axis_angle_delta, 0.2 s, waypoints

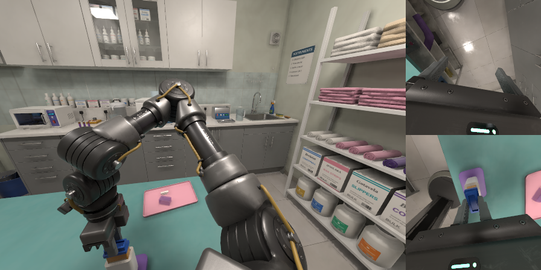R 405 -197 160, 1 0 -100, 62 -78 0, 22. L 444 442 263, 0 0 -100, 0 100 0, 110. Base. Head -64 20. Camera 90 -84 558, 41 -85 -34, -90 -44 0

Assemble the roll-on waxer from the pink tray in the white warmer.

right position: -0.1 0.0 0.0; rotation: 0.32 0.94 0.11 0.3; gripper: 0.0
left position: 0.1 0.0 0.0
head: 0.2 0.0
